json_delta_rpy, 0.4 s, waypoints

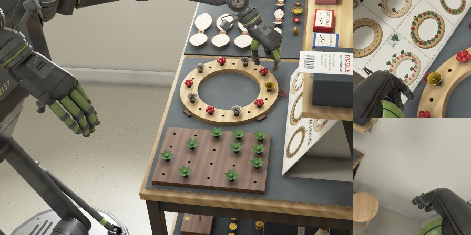R 446 -228 499, 0 0 -100, 100 0 0, 96, tips 15 -12 123, 21 106 124, 4 106 125, -13 107 122, -28 104 102. L 571 547 73, 2 -1 -100, -98 20 -2, 31, tips 15 -15 124, 15 -78 125, 6 -43 74, -10 -39 65, -21 -40 58. Base. Camera 1036 -837 1217, -37 63 -68, 90 43 -9

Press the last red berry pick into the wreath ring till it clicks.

{"right": {"position": {"x": 1.3, "y": -0.2, "z": -0.5}, "rotation": {"roll": 0.1, "pitch": 0.0, "yaw": 0.0}}, "left": {"position": {"x": 25.4, "y": -6.3, "z": -5.5}, "rotation": {"roll": -0.1, "pitch": 0.1, "yaw": -0.1}, "thumb": {"thumb_x": 0.1, "thumb_y": 0.5, "thumb_z": 0.0}, "index": {"index_x": 0.0, "index_y": -0.3, "index_z": 0.0}, "middle": {"middle_x": 0.0, "middle_y": -0.3, "middle_z": -0.4}, "ring": {"ring_x": 0.0, "ring_y": -0.8, "ring_z": 0.8}, "little": {"little_x": -0.2, "little_y": 1.1, "little_z": 1.4}}, "base": {"forward": 0.1, "left": 0.0, "turn_left": 0.0}}
